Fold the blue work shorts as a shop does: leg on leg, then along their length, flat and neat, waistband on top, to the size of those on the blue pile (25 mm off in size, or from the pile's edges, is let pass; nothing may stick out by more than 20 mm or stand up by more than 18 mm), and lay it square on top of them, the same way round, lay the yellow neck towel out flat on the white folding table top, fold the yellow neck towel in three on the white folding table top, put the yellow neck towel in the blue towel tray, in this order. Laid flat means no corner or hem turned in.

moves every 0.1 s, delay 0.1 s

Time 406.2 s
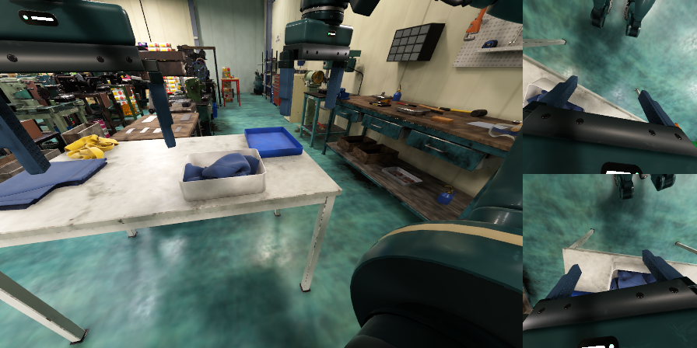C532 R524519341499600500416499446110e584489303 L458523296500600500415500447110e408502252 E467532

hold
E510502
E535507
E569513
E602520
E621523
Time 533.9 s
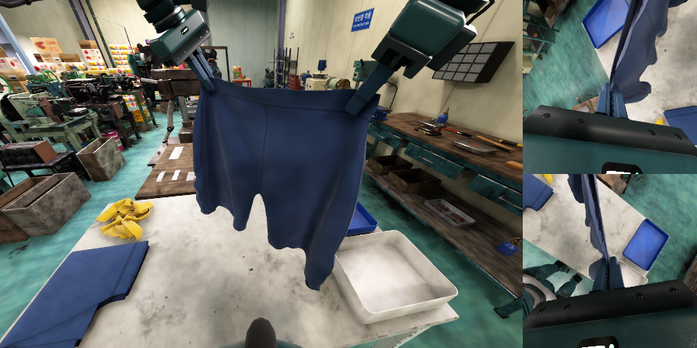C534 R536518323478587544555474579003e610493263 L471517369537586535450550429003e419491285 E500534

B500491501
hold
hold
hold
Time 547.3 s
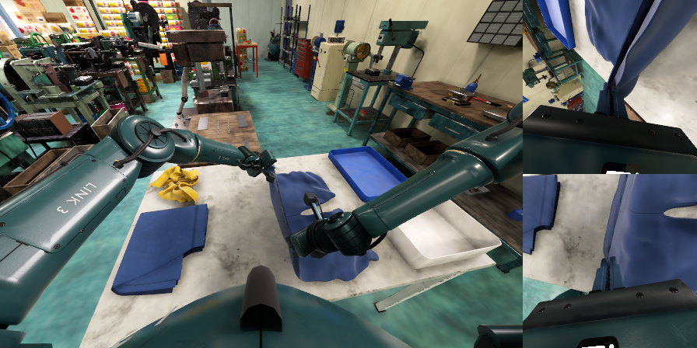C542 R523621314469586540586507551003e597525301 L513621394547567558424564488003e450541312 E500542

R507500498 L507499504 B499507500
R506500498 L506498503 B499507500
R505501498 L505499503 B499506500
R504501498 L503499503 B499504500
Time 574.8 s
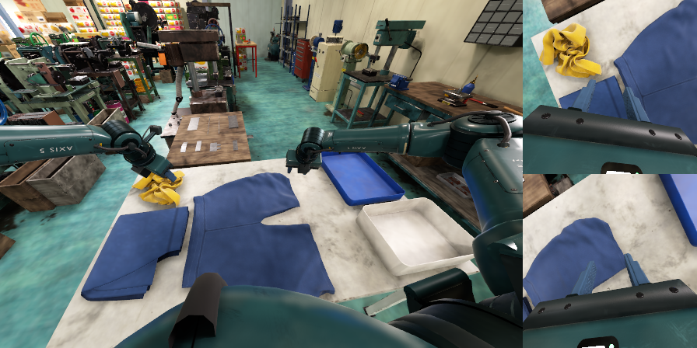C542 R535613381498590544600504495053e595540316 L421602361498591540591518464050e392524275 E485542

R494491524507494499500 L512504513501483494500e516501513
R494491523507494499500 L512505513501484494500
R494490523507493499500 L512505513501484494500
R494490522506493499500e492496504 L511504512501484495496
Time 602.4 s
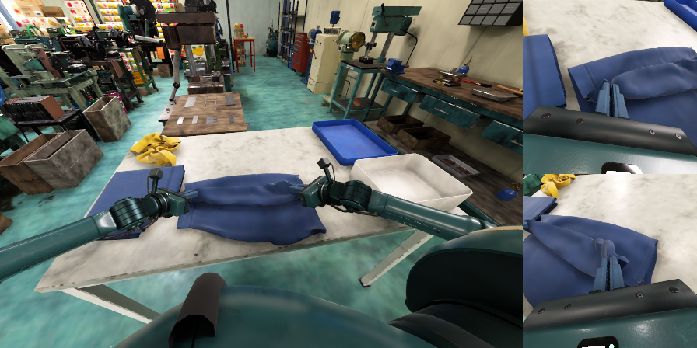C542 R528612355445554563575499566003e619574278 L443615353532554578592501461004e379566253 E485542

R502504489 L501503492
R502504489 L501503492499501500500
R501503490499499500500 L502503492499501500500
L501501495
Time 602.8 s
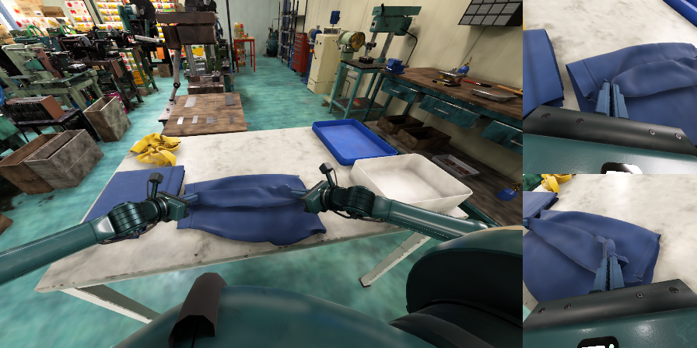C542 R529613351445555562575499567003e621573276 L444616349533555577592501460004e378566251 E485542

R501501498
hold
hold
hold
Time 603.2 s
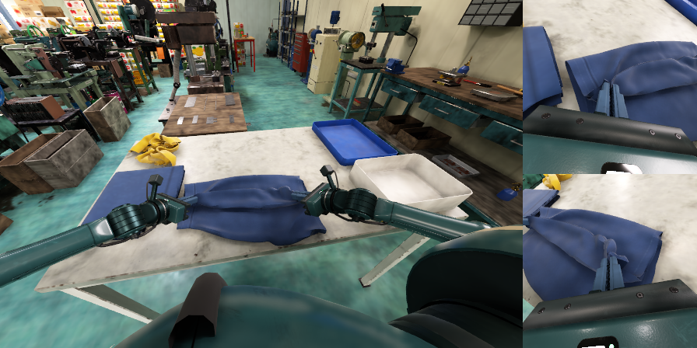C542 R529614349444556562574500567003e621572275 L444616348533556576592501460004e378566251 E485542

R501501496500499499500 L500500497500501500500
R501502492 L500500494499501500500
R502503489499499499500 L500500491499501501500
R502503488 L500500492499501501500
R501501492499499500500 L500501495
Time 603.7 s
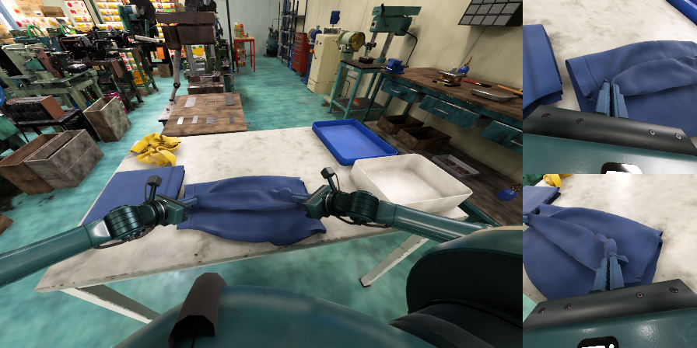C542 R529614347444556561574499568003e622571274 L444616347533556576591501459004e377566249 E485542

hold
R500500500
hold
hold
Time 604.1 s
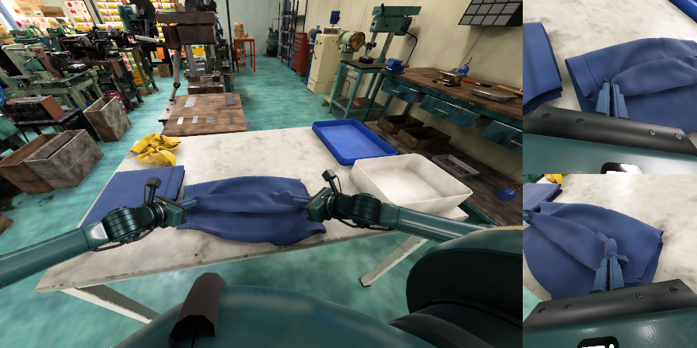C542 R530615345444557560573500569003e623569273 L444617345534557575591501458004e377566249 E485542

hold
R500500500500500500530 L500500500500500500529
hold
hold
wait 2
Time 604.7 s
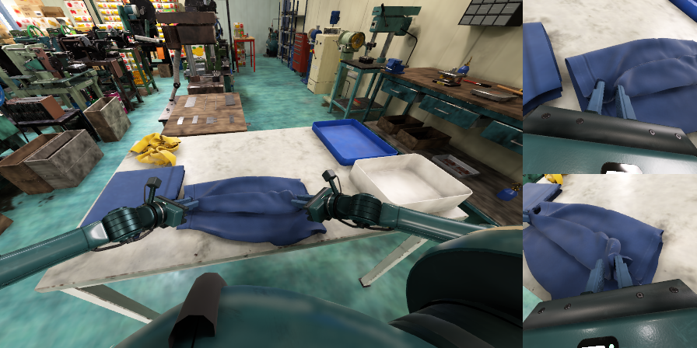C542 R530615345444557560573500569024e623569273 L444617345534557575591501458025e377566249 E485542

hold
hold
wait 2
R508488493 L496488489
R515477486 L492477481e487481484
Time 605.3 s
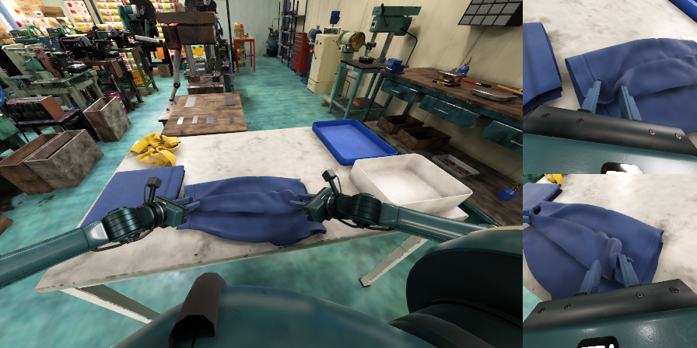C542 R530615345444557560573500568033e623569273 L444617345534557575591501458033e377566249 E485542

R512479486 L492478483
R505489493 L496490492
R502494499 L499495497
R503494498 L499495497
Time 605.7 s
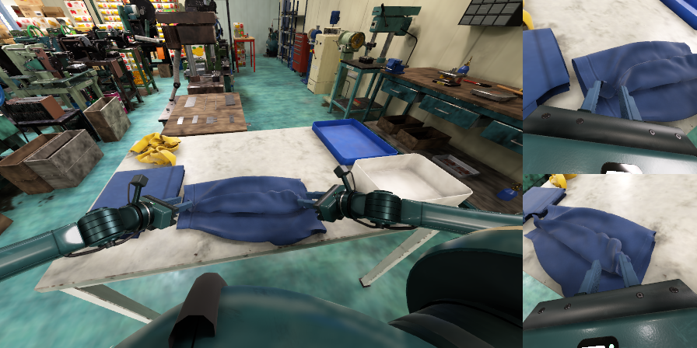C542 R534607340444557560573500569033e628556272 L441609339534557575591501459033e373560243 E485542

R503494497 L499494497
R503494497 L499495497
R502494498 L499495497
R499495497500499500500e500487504 L498495497
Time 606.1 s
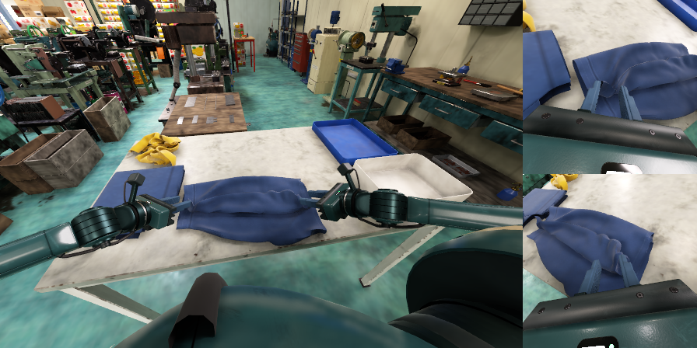C542 R535604339444557560573500569033e629550273 L441607337534557575591501458033e372558242 E485542

R498495497e499487505 L498494497
R501494498 L499494497
R506492500499502499500 L499493498498499500500
R505488503495506497500 L498486502494496501500
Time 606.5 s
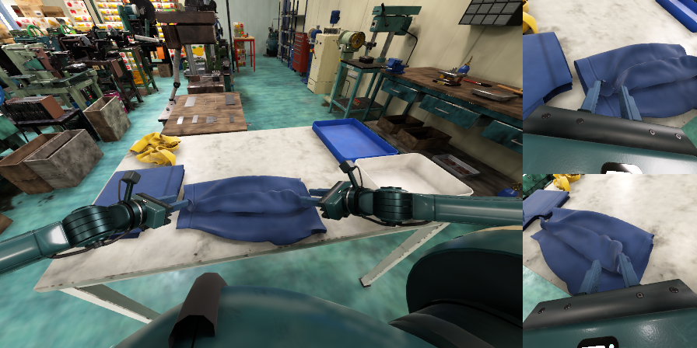C542 R535602338444557559572500569033e629543274 L440604336534557575591501459033e371557241 E485542

R502483507492509495500e498512503 L498481505490493502500
R499481510490509494500e495524509 L500478508488491503500
R496480514489509493500 L500479510488490503500
R495482518488509493500e483540528 L500481513488490503500
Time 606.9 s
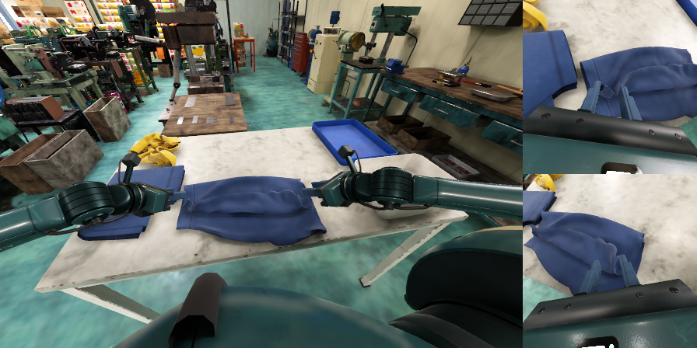C542 R536595342455567559580501560033e628545276 L440597339524568569595499468033e372552246 E485542

R495483519489509493500 L500481515488490503500
R496485521490510493500 L502482515488491503500
R495486520490510494500 L502482516488491502500
R495486520489510494500 L502484516489491502500
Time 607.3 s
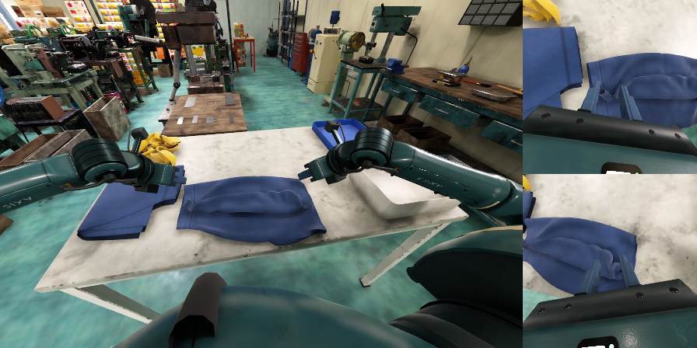C542 R534588350470580552588502548033e619561289 L440589345512580559598498482033e377546258 E485542

R496487519489510493500 L501485514489490503500
R497488516490510493500 L501487511488490503500
R497490511491508494500 L501488509489492503500
R499494505495505497500 L501493504494495502500e511490512
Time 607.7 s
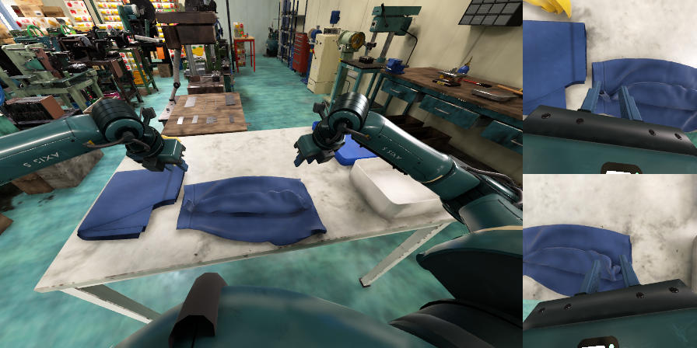C542 R532583357484589542593500536033e604566304 L440583350502589545600500496033e385540270 E485542

hold
hold
R500500500
hold
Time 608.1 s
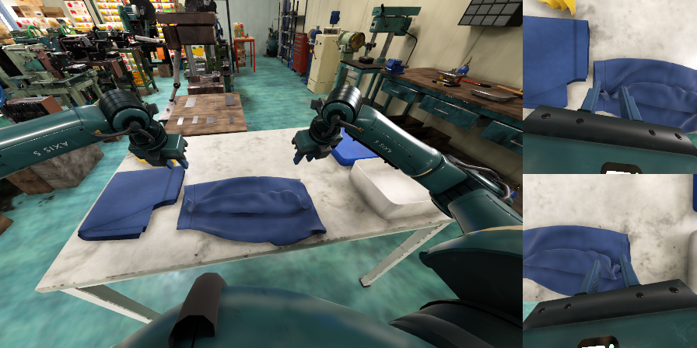C542 R532583358487591540594499533033e601566307 L440582351500590543600501499033e388538273 E485542

R500500501500500500507 L500501501500500500507
R494508504497501499500 L505508504497499499500
R486519508492503498509 L512518508492497499511
R478527513489504497500 L517527512488496499500
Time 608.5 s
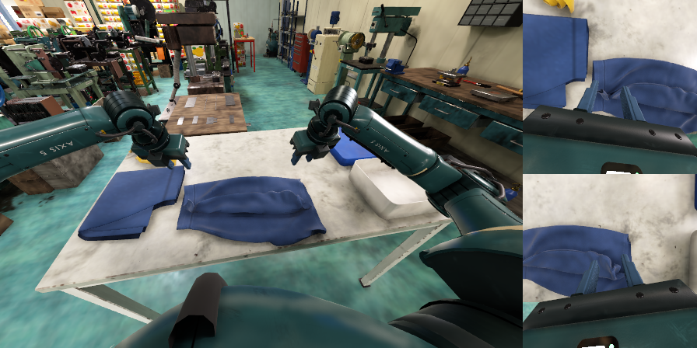C542 R530585359488592537595500532044e600566308 L442585352500592540600500500044e389539274 E485542

R475528515488505497507 L519529516488496499507
R472529516488505497500 L520531517488495499500
R472530517489505497507 L522532517488495499507
R473531517489505497500 L522534515488495499500
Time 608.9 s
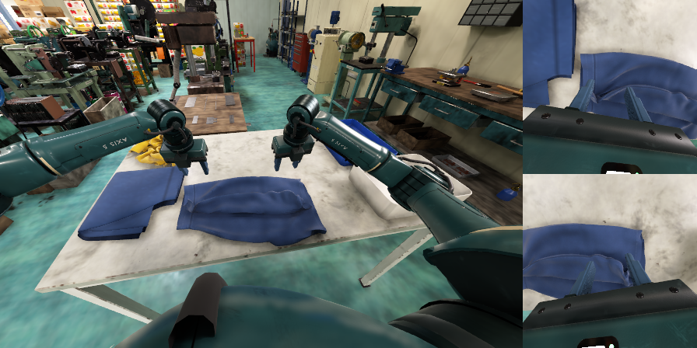C542 R520597365494598521597500525058e585569315 L450597358499597523600499507058e401543285 E485542

R475532515489505497507 L520533513489496500506
R480531511489504497500 L516532510489496500500
R485531506489504497500 L513532506489495499500
R491531503492503498500 L508532503492496499500
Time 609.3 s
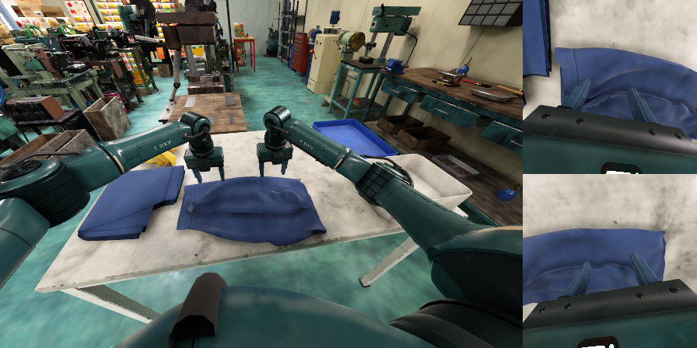C542 R510610370500600505598499519068e568571320 L457611363499600505599500513068e420549293 E485542

R494533501 L504533502
R496531500 L501529502
R498526499 L501525501
R500516496 L502515498
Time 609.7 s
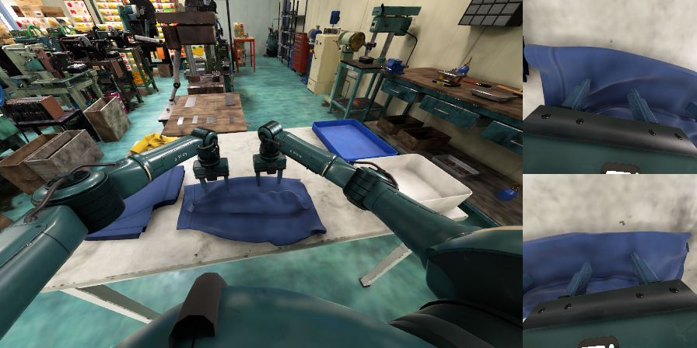C542 R508623371501600500599499517068e562574320 L459624364500600500599500515068e430555295 E485542

R501507492 L502506493
R502502486 L502500488
R503500482 L502500483
R503500480 L502500481
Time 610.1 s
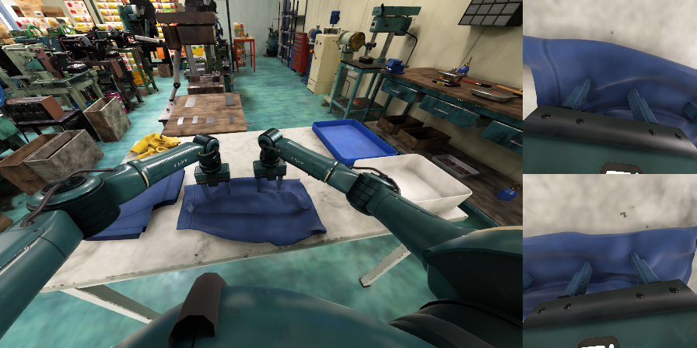C542 R508626366501600500598499517068e564576318 L460627360500600501599500515068e428557294 E485542

R504500479 L503500481
R504500478 L503500480
R505500476e514511491 L504500479
R504500474 L503500477
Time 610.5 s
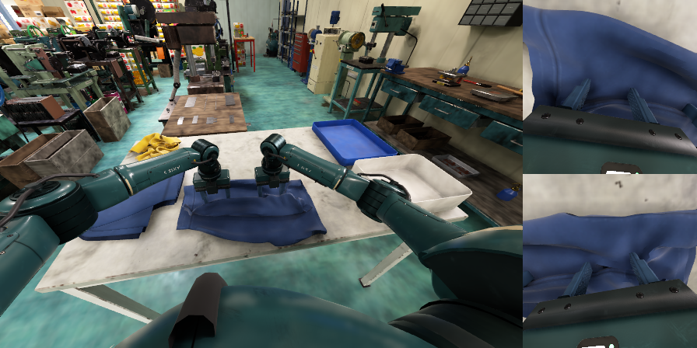C542 R510625358501600500599499517068e570579315 L461627352500600501599500515068e419558291 E485542

R505499474 L503499477
R504499475 L503499477
R504501475 L504499478
R503502477 L504500480499500500500
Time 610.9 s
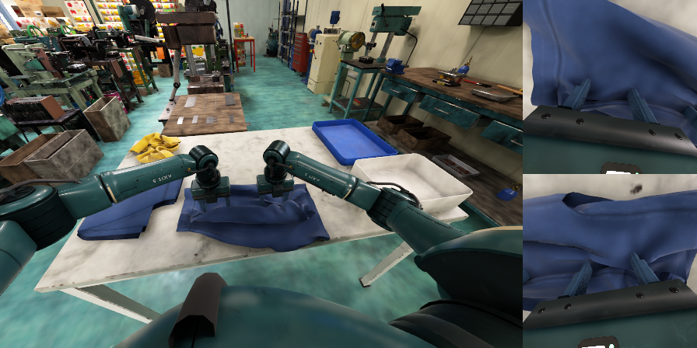C542 R512625347501600500599499517068e576582312 L463626343500600501599500515068e412557288 E485542

R503501479 L503500482
R502500486 L502501488
hold
hold
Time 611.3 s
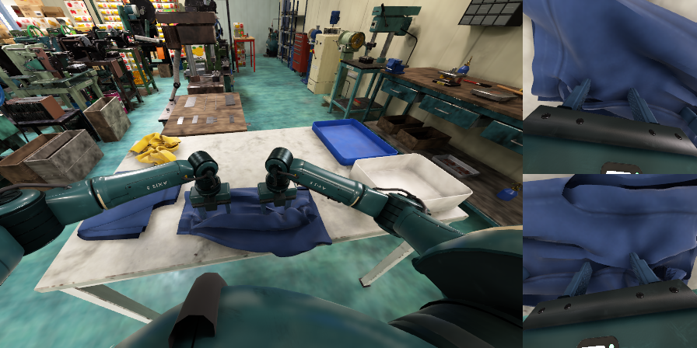C542 R513625340501600500598499517068e579584309 L464626336500600501599500515068e408558286 E485542

hold
hold
R500500500
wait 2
R500489500e502492505 L500488500
R500477500e504482511 L500476501
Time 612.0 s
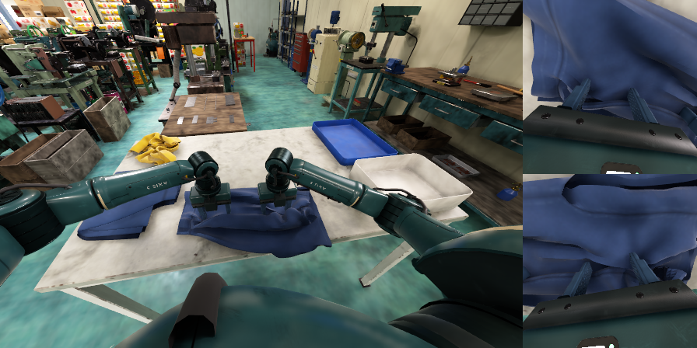C542 R513625340501600500599499517068e579584309 L464626336500600500599500515068e409558286 E485542

R499468501e505474515 L499468502
R500468501500500500495e505470515 L499469501500500500496
R503469505503500501500e510468512 L495469504503501500500
R508470508505498502490 L491470506506502500494
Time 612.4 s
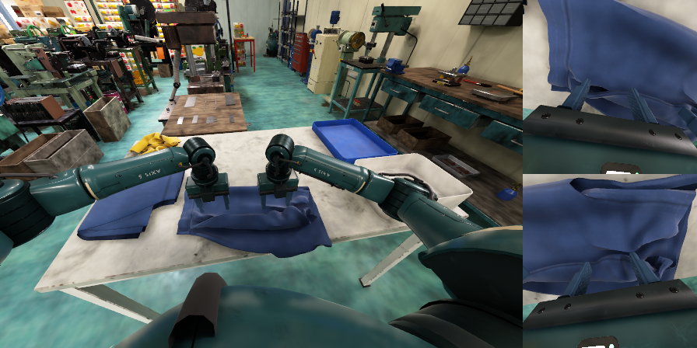C542 R513614340501600500599499517068e581575314 L464615337500600501599500515064e407552287 E485542

R515470512506498502500 L484471508507502500500
R522469516507498502486 L477471509507502500495
R528471520507498502500 L472470510507502500500
R531472521507497502496 L470470511507503501495
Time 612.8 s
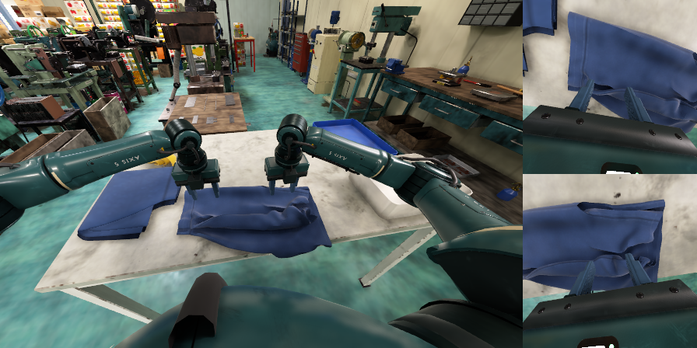C542 R518601345498600509598500519053e588566315 L457602340500600510599499513053e401546284 E485542

R531473521507497502500 L468471512507503501500
R529476519506498502495 L469475511507502500496e482486486
R526478518507498502500 L473478510507502500500
R522481515507498502500 L478481509506502500500
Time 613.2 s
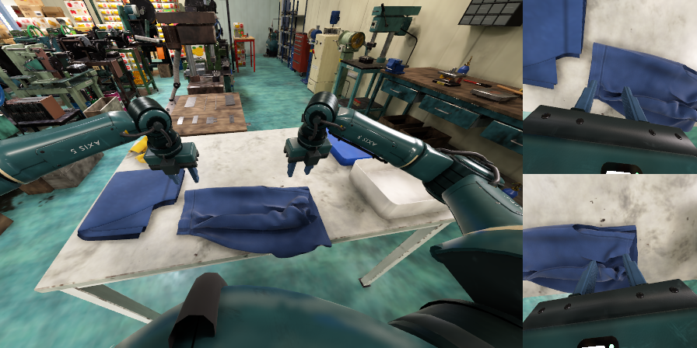C542 R529591352495598518597501523045e598559311 L446592344500598519600499509045e393540278 E485542

R514489509 L487488505504501500500
hold
hold
hold
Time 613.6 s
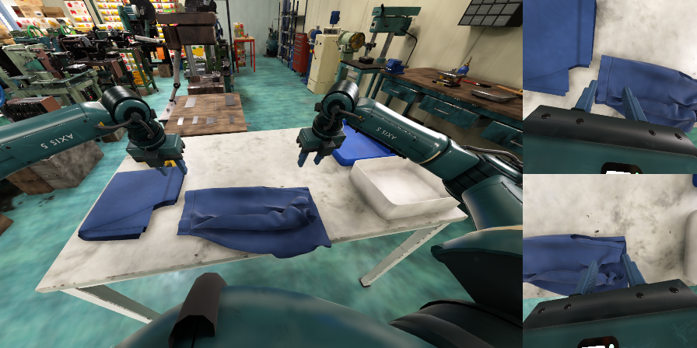C542 R537586358492597524597502525044e603557308 L438586347500597526600498507044e389539275 E485542

hold
hold
R499501500
hold
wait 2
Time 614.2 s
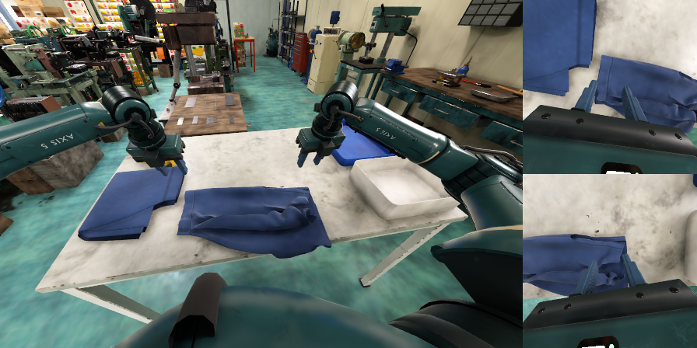C542 R537586357492597524597502525044e603557309 L438586347500597526600498507044e390539275 E485542

R500505500500492499504 L500506503499508501500
R500510501499485498500 L500511505498515502504
R500513502498482497500 L500514506497518503500
R500513501498481497500 L500514505497519503500
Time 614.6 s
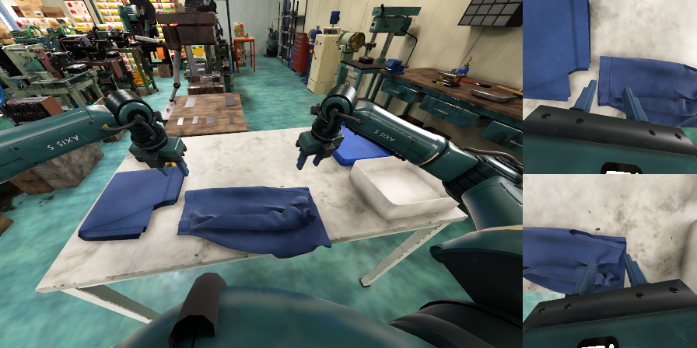C542 R537589358491597522593500538048e603558308 L438589348502597524600500494048e390540275 E485542

R500513501498481497500 L500514505498519503500
R501513501499482497500 L499514505498518502500
R500512501499482497500 L499514505497518502500
R500512501498481496505 L499514505497519502500
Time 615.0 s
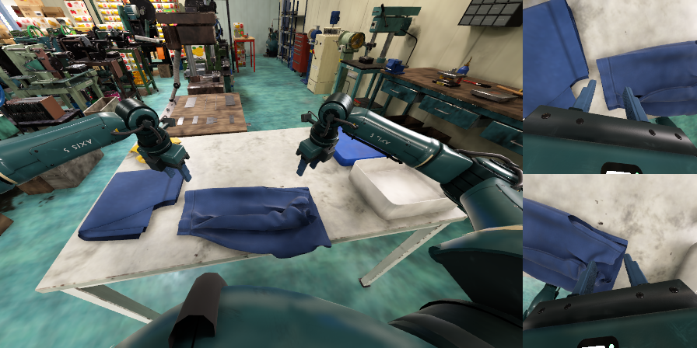C542 R537594358490598518579497561048e603559308 L438594350504598520595502467048e392542277 E485542

R500513501498481496500 L500513505498519503500
R501513501498482497500 L499513506498518503505
R501512501498482497500 L500513506498518502500
R501512501499482497500 L500513505497518502500
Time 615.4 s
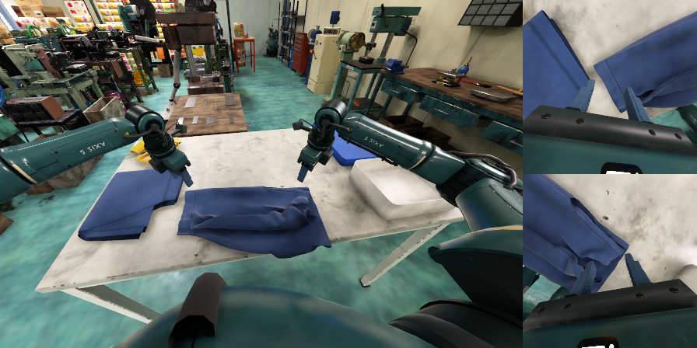C542 R537599359491599512560496580053e602560309 L438600352505599515582504443053e395544280 E485542

R500512501499482497500 L499513505497519503500
R501512501498482497500 L499513505498518503500
R500512501498481497500 L499513505498518502500
R500512501498482497504 L499513505498518502500
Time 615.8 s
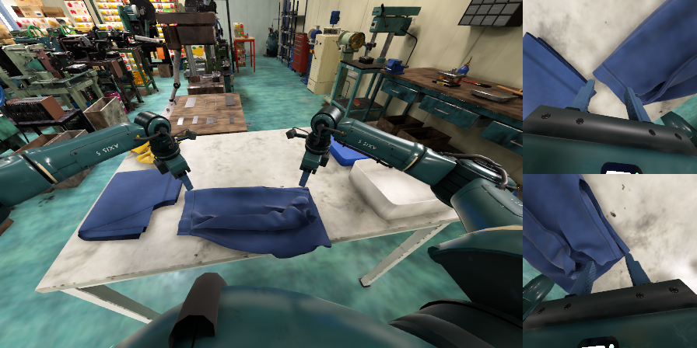C542 R537604359493599508539495592053e600561310 L438605354505599510566504425053e399546283 E485542

R501513501499482497500 L500512505497519503500
R502513501499482497500 L500512506497519503500
R502513501498482497500 L500512506498518502500
R501512501498481497500 L498514505498518502505
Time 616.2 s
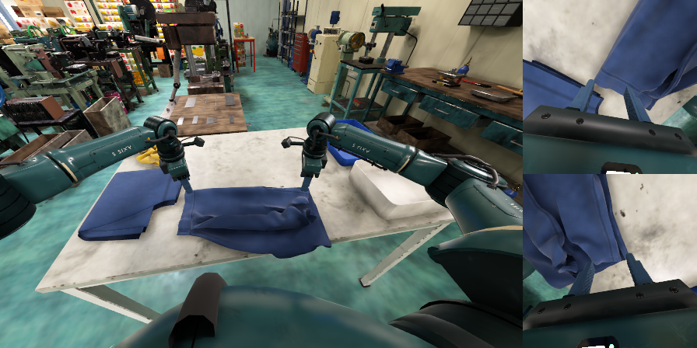C542 R538610360496600504510497599057e598562310 L438611356503600504541502409053e404548286 E485542

R501512501498481497500 L498514505498518503500
R500511501499483497500 L499512504498517503500
R500507501499490498500 L500507503498511502497
R500503500500496499500
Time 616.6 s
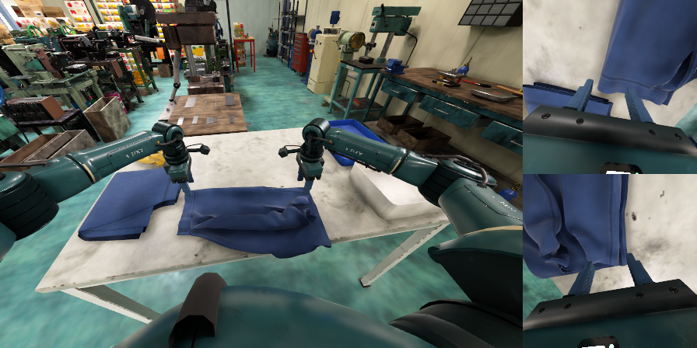C542 R538615360499600501485499599057e596563312 L437616358500600500517500401058e409550288 E485542

L500500500500501500500
hold
hold
hold
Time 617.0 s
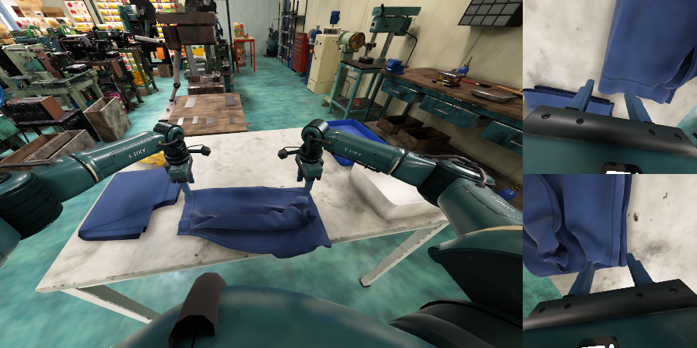C542 R538615360500600501483499599057e596563312 L437616358500600500515500401055e410551289 E485542

R500508501500500500503 L500508500
R500517501 L500516500500500500503
R500522500500500500495 L500520499
R500522500500500500494 L499519499500500500494
R500522499 L499519499
